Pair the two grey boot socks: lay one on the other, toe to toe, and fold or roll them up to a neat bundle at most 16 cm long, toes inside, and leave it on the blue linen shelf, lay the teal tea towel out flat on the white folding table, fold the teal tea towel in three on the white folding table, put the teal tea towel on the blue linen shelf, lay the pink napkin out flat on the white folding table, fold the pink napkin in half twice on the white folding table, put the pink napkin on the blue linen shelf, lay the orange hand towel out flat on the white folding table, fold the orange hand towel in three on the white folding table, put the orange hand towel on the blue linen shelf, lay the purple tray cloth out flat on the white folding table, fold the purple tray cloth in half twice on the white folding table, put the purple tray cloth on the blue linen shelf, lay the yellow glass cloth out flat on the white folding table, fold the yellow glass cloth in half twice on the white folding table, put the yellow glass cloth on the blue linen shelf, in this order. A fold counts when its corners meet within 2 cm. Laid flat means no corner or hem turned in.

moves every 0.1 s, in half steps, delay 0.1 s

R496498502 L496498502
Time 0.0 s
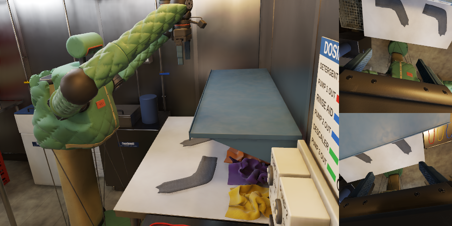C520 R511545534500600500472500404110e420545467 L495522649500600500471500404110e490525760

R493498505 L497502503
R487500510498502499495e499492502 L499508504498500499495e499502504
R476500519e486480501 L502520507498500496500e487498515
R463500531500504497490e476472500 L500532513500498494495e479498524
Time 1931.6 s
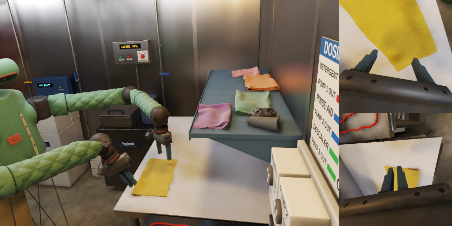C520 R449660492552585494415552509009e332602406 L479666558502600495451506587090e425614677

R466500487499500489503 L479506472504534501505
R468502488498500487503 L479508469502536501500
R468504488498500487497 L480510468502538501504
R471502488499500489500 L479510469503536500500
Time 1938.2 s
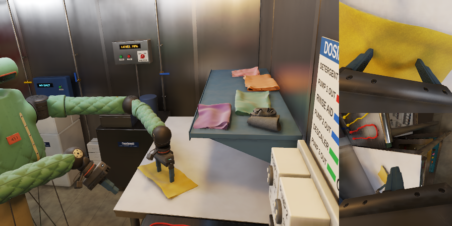C520 R434662485569572492429569508000e313609396 L480681538499600500444500583105e429624655

L499504502500482500500
L499504502500480500500
L499504502499480502500
L499504504499482502500
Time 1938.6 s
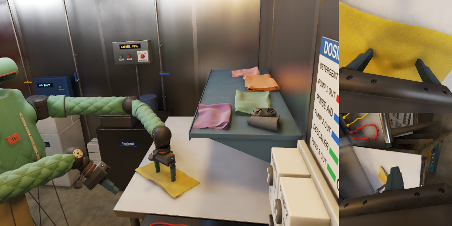C520 R434662485569572492429570508000e313609396 L480681538499600500434500575105e429624654

L499504504500482500500
L499504504500480500500
L499504502500480500500
L500504503500480500500
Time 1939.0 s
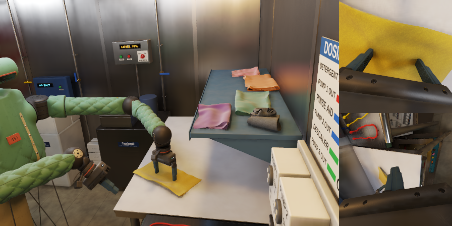C520 R434662485569572492429570508000e313609396 L480681538499600499424500565105e429625655

L500504503500482500500
L499504504500482500500
L497504503500482500500
L497504503500482500500
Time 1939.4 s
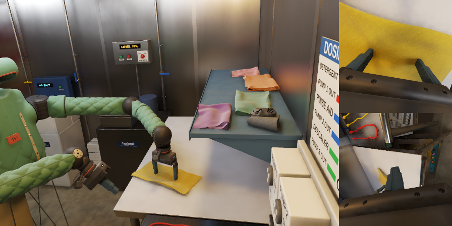C520 R434662485569572492429569508000e313609396 L480681538499600499416500555105e429625654

L499506502500482500500
L500504503500482500500
L499504504500484500500
L497506503499486502500
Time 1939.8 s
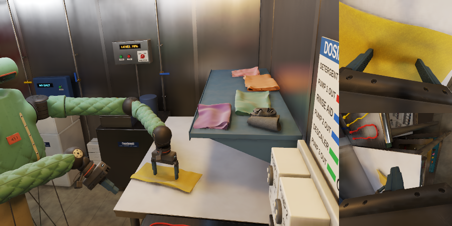C520 R433662485569572492429570508000e313609396 L480681538500600499410500543105e429626654

L497506503499486502500
L499506504500486500500
L499504504500486500500
L497504503500488500500
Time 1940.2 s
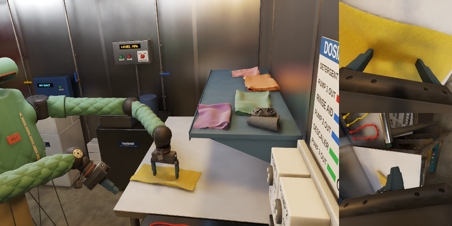C520 R433662485569572492429570508000e313609396 L480681538500600499406500534105e429627655

L497504503500490500500
L499506502500490500500
L499504502500492500500
L497504503500494500500
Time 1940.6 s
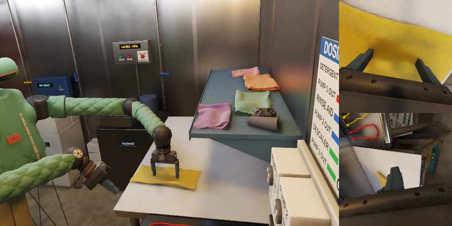C520 R433662485569572492429570508000e313609396 L480681538500600499404500527105e429627654

L499504504500494500500
hold
L497504503500496500500
hold
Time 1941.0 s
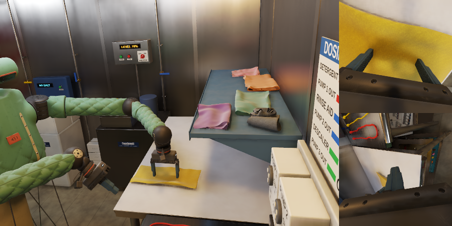C520 R434662485569572492429570508000e313609396 L480681538500600499403500525105e429627654

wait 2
L496504505
L493504505
L490504505
L486504507500498500500
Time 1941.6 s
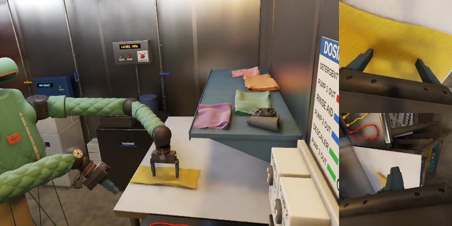C520 R434662485569572492429569508000e313609396 L480681538500600499403500524105e429627655

L484504507
L481504507499498502500
L481504507
L481504507500496500500
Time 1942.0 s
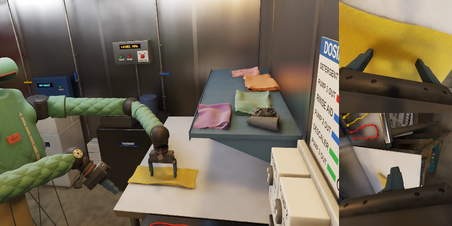C520 R434662485569572492429570508000e313609396 L477681538500600499403500523105e428628656

L482504506
L485504505
L488504505
L489504504
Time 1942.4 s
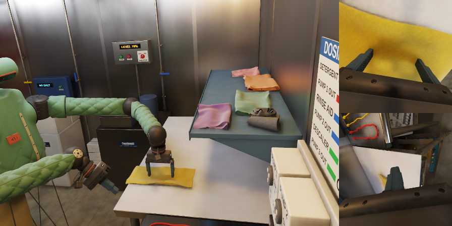C520 R434662485569572492429570508000e313609396 L474681539500600499402500521105e428628658

hold
hold
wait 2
R498498512500500500514 L497494503
R499498520498500499510 L499482504
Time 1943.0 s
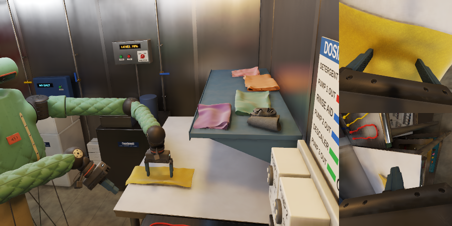C520 R434662485569572492429570508000e313609396 L473681539500600499402500521105e428628659

R499498528500498497500 L500470503
R500498534 L497464503498498499503
R499500536500498497506 L491464508498500496500
R500500537500496497512 L489468517498502493493
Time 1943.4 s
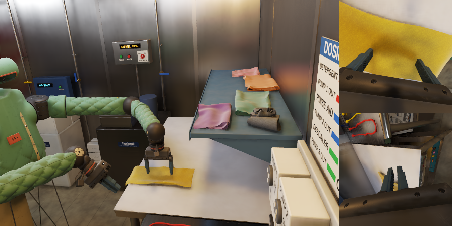C520 R434662490570571492429570507010e316610397 L473677539500600499402500520105e428626659

R502500538e532502514 L482470527498504487500
R505500541500496500517 L479468534496506480490
R505500544498496499500 L472468542495508475500
R503500542498496499506 L465470544492508472494
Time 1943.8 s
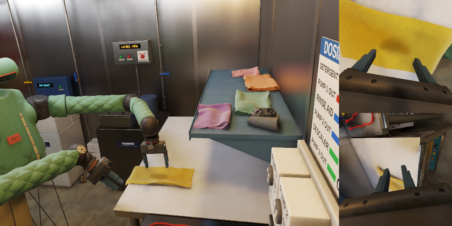C520 R435663498571570494430571506029e322610400 L470670544509600496403510523092e427623667

R505500541500496500500 L461474543492508472500
R506500539500496500505 L461480540492508472494e482496558
R503500539501496498500e536506520 L463484531492508472500
R500500537501496498505 L465488525493508478496
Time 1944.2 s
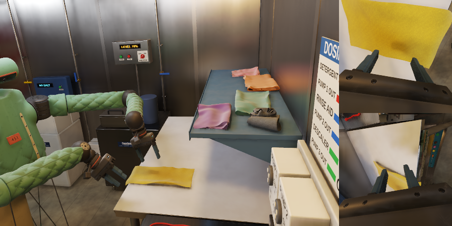C520 R436664506571570496430571503040e329611404 L462665553530595490409532528080e423621683

R500498537500496500500 L462490520493508478500
R500502537500496500506 L462502517493508481494
R499496538500496500500 L461500514491508479500
R496498539500496500505e532500522 L460500516491508479495
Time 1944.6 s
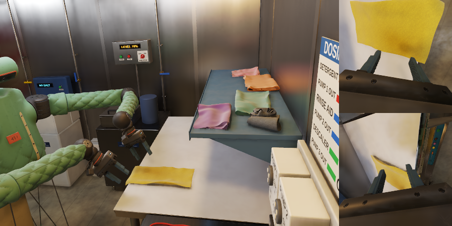C520 R436664514572570499430572501051e334612407 L454664558545588482418548531070e418621693

R494498537 L460500516491508479500
R494500537500496500503 L460502516491508479497
R496500533 L466502513493508484500
R497500529500498500500 L471502509493506486500
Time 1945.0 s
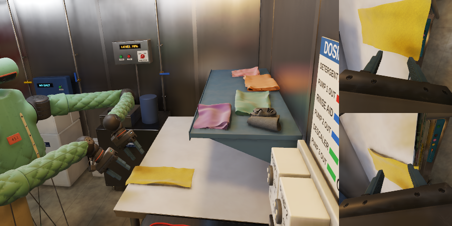C520 R436664523572570500430572500059e340611411 L446664561557578474429563532062e414625701

R497498521 L479500506495504490500
R498498512500498500500 L486500504498502493500
L492498501498502496500
R497498500500500500504 L494496498498502499503
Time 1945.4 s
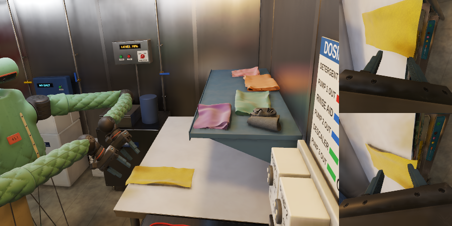C520 R436665528571570501430571499059e344612414 L442665563562572469435569532062e411627705

L497496497500500500500
R497498500500500500497
L498496499500500500497
L497496500
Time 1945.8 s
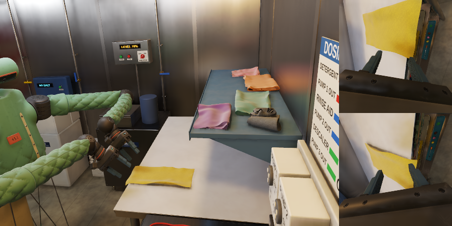C520 R436665528571570501430571498063e344612414 L441665563562572469435569532065e411627706

hold
hold
hold
hold
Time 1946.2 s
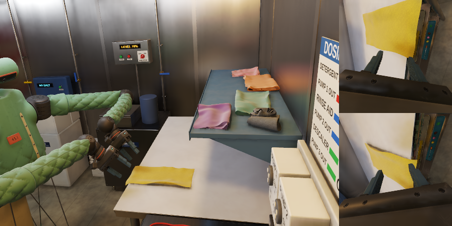C520 R436665528571570501430571498063e344612414 L441665563562572468435570531060e411627706

hold
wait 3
R495498496 L497498495
hold
hold
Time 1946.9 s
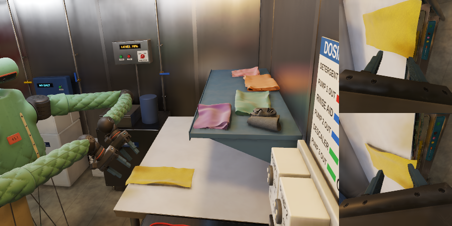C520 R435665527571570501430571498060e343612414 L441665562562572468435569532060e411627705

hold
R495500506 L494498500
R492502512 L492500501500502497500
R490504521500498500500 L487504502
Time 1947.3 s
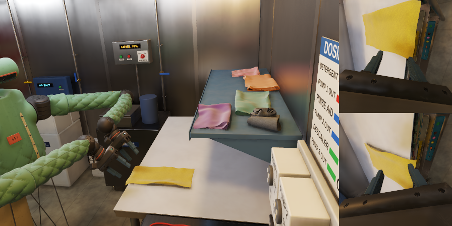C520 R435665528571570501430571498060e344612414 L441666562562572468436570532060e411627705

R488504529 L483506504498504496500
R484508534500498500500 L482508506498504496500
R486512532500498500500e524508521 L485512505498504496500
R488514524 L489514504498502496500e496508505
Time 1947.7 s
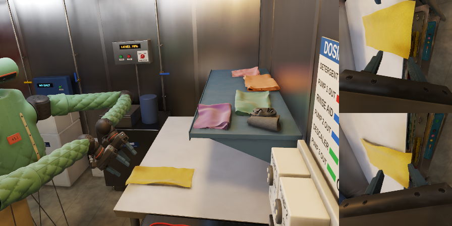C520 R433667534571570502430571497060e347614417 L438667563563570466439572533060e410629707

R490516515500498500508 L492516503500502497508
R495520506 L494516500
R497532500500500500523 L496528499500500500520
R501536498 L501534498
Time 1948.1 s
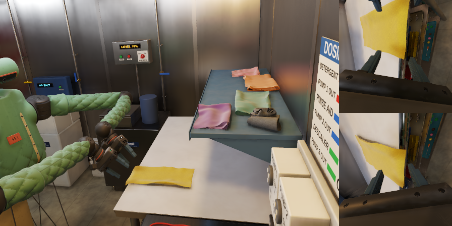C520 R431672537571570503430571497072e350615419 L437672564564568465440573533079e409630709

R506538500500500500508 L504540498500500500508
R507536498 L505536497
R510526495 L507528495
R514514493 L512514492500500497500
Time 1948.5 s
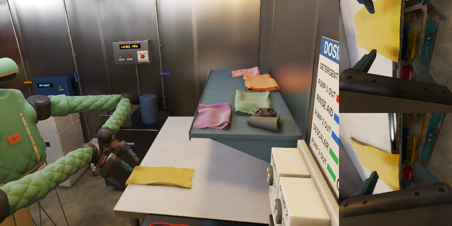C520 R433680537571570503430571497090e350621420 L438680564564568465440573533090e408635708

R519504493500500497500 L518504491
R526500491501500496500 L525500492498500496500
R529500491502500494500 L531500492497500495500
R525498490501500493500e502504501 L528500492497500495500
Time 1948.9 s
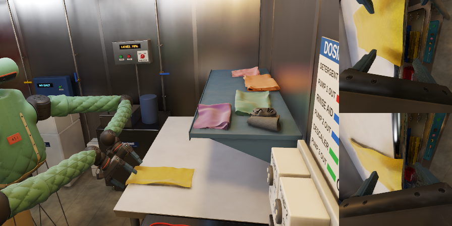C520 R439682536572569503431572497090e351623420 L443682562565567464442575532090e408637707

R519498490500500494494 L519498493497500495495e505500491
R508492494500500494500 L508492497498500496500
R497486497501500496482 L498484499498500496486
R491482498501500496500 L492480501498500496500
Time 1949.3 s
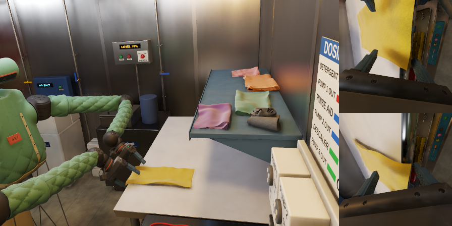C520 R442683534575566503434575497077e350623420 L447683562567564463444577531076e409636707

R496466499500500494486 L496464499497500495486
R494464498500500494500 L494464500
R500460494498500493488 L500462500500500494488
R493484496 L493486502
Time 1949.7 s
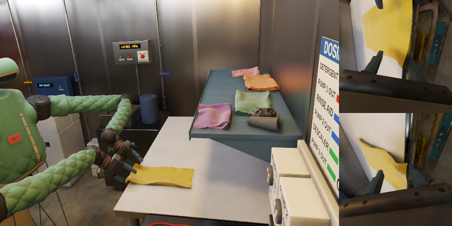C520 R441677534576564503436576498050e349622419 L446677562568562462445578530050e408635708

R491490498500500500490 L495490503500500497490
R491492498 L495492503
R491494498501500498493 L493492502500500500493
R491498498 L492496501
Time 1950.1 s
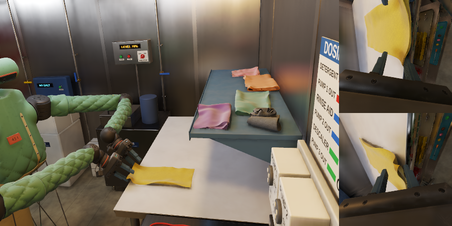C520 R440676534577564503436577497033e349621418 L445676563569561462446579530033e408635709

R491500498500500500494 L494500500500500500494
R494502498 L494504500
R496504499498500499493 L496504502500500500493
R496506499 L496504499
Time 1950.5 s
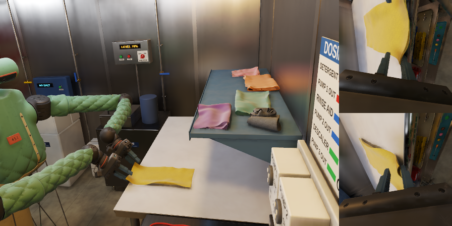C520 R438676533577564503436577497020e348621418 L444677563569562462446579530020e408635709

R496506499500500500489 L496504499500500500489
R493506499 L494506500
R490506499500500500495 L493506502500500500493
R488506498 L490506502
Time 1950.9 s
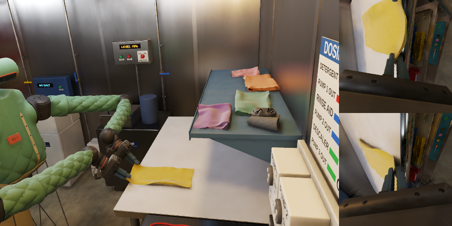C520 R438678534577564503436577497003e348623418 L444678564569562462446579530003e407636710

R491504498 L490504502
R493502499
hold
hold
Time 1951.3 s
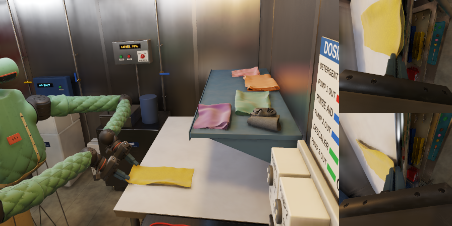C520 R436680533577564503436577497003e347624417 L443679564569562462446579529003e407637710

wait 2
R496486499 L496488499
R493474499 L493478499503502503500
R492462501502500501500e501476498 L492466501505502504500
R492456501 L490456499505500507500
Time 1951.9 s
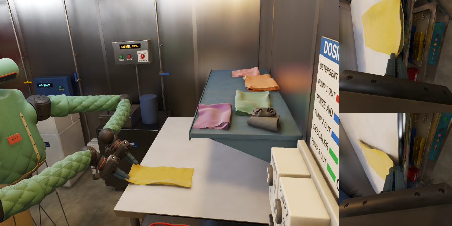C520 R436677533577564503436577497003e347623417 L442678564568562462445578530003e407636710

R490450502500500506500 L489448501505500510500e512464492
R489446501499500510500 L490444502505500510500
R487444502498500514500 L492444503507500511500
R487444502500500516500 L490444502508500512500
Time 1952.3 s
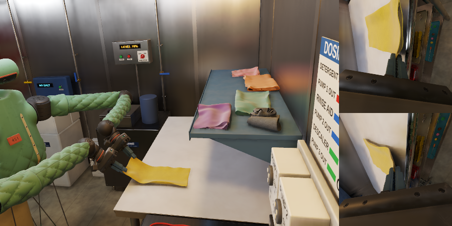C520 R434668534574567503433574497003e347615417 L441667565564568464441574533003e409628710

R487442502500500516500e505452504 L487444502508500512500
R486442501500500516500 L486444501507500514500
R486444501500500516500 L486446501507500514500
R486452501500500516500 L486452501508500512500
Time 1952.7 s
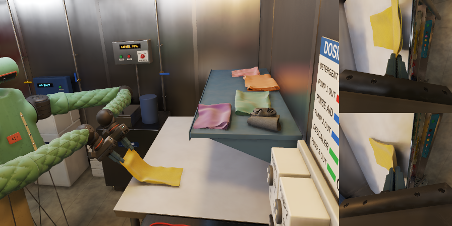C520 R432655535566575503425566497003e348604417 L439656565558575468434566536003e410619708

R490456499498500512500 L490458499508498509500
R492472501499500507500 L490470499505500507500
R494484500 L493484499502500504500
R496492499500500503500
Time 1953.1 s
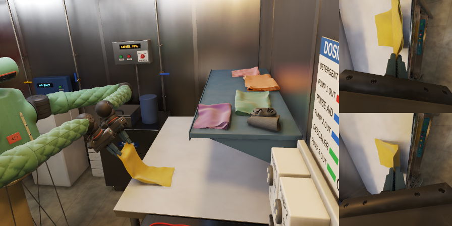C520 R430647535559580503420559496003e348598418 L437648566552580471430559539002e412614706

hold
hold
hold
R503498497502502504500 L503498497500500503500
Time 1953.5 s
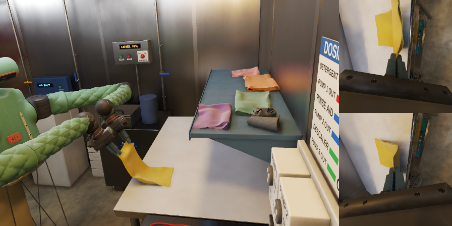C520 R430647535558581503419558496003e348597418 L436647566551581471429559539002e412614706

R511500493503502508500 L512498495501498508500
R523502488507502514500 L522500493498498514500
R534502485511502518500 L530500489497498519500
R541502485512502520500 L538500490497498521500
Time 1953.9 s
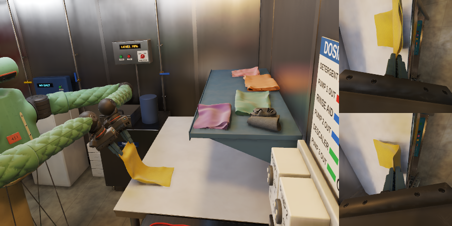C520 R433647534553584504416554499003e348598418 L439647565547584471426555538002e412614705

R543502487510500522500 L540502490497498521500
R542504488507500522500 L542504488499498523500
R540506487506500521500 L539506488502498520500
R542512488504500520500 L538510490504500520500
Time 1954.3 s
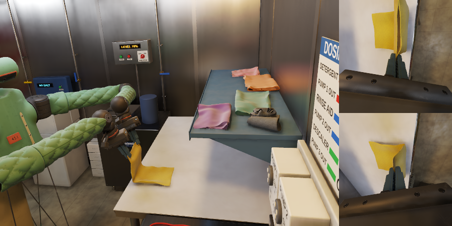C520 R442649531539591511408539503003e351600420 L449649562533590470417542536002e414615702

R542518488504500520500e531514529 L539516491504500520500
R540520490504500520500 L539522491506500521500e518508463
R539518488504502520500 L536524491505500522500
R538520490505502522500 L536522491505498522500
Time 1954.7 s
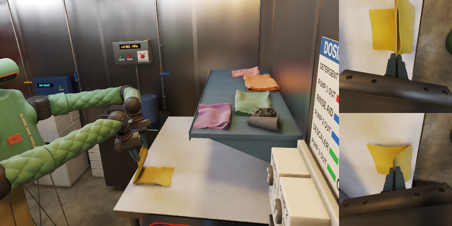C520 R452653529525596514403524504003e356602425 L458653561518595473411528537003e417617697

R536528491505500522500 L535530493505498522500
R536530491505500522500 L535530493506500521500
R533532489503500524500 L535530493507500522500
R532532490505500522500 L532532490506500524500
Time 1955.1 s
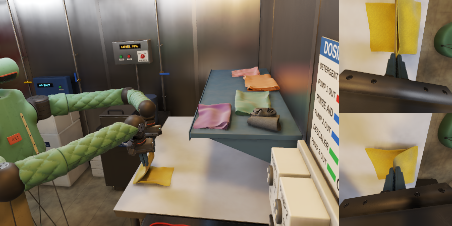C520 R461659527508598518400507505003e363606432 L466659559502597476408511538003e420619690

R528532492505500522500 L528534492505500522500
R521534494505500522500 L524532494506500521500
R515528495503500518500 L518524494506500518500e513514454
R510522495502500513500 L510520495504500514500
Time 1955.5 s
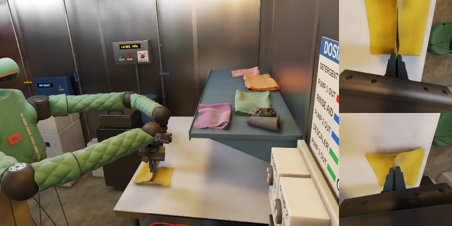C520 R468667526490597522401489505003e369612440 L473667557485597480408493538003e423624681

R505514497502500510500 L505514497502500510500
R500506497 L500508497502500507500
R497500497500500503500
R497496497
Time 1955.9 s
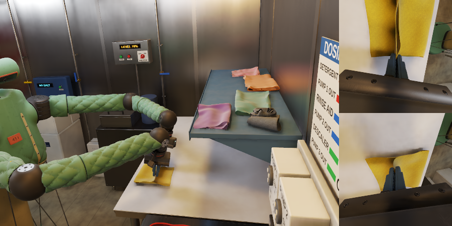C520 R470671525483596523402481505003e372615443 L475671557476595482409485538003e424625677

R498496499
hold
hold
R501498498499500502500 L503498497
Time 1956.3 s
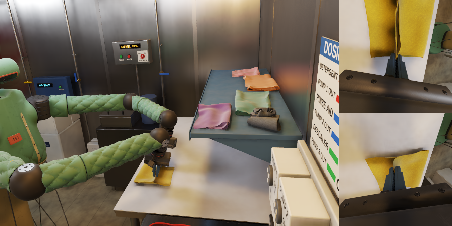C520 R470671525482596523402481505003e372615444 L475671557476595482409484537003e424625676

R505500497499498504500 L505500494499498504500
R512504495499498510500 L508502494499498510500
R515506495498496514500 L509504492497498513500
R516508493498496514500 L511502491497496513500
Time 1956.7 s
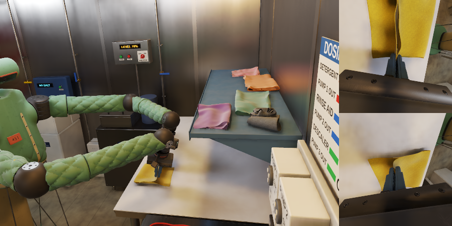C520 R472672525477595523403476504003e374615447 L477672556472594481409480537003e425626675

R514506493498498514500 L508502491498496514500
R508504494500498513500 L505502494501498514500
R504504495500498513500 L504504495502500513500
R504504495501498514500 L504504495502500513500
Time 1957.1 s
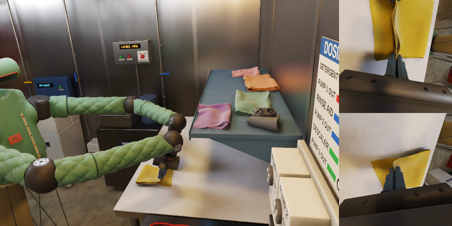C520 R475674524467592521406466502003e379616454 L480674555462590479411471535002e426628670

R504504498503500515500 L504504498503500515500
R504504498503500515500 L504504501503500515500e506508456
R501502498502500513500 L503502500502500513500
R500500500501500508500 L501498498502500510500
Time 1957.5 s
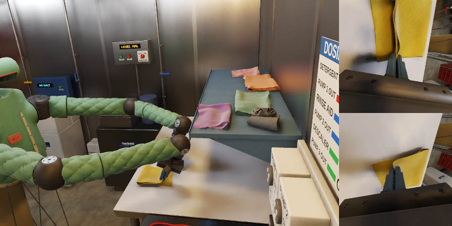C520 R477676523456587523411455501003e382618461 L481675554453586481415461535002e427630665

R497500497500500506500 L498498499502500507500
hold
R497498500502500501500 L497496497
R497498500
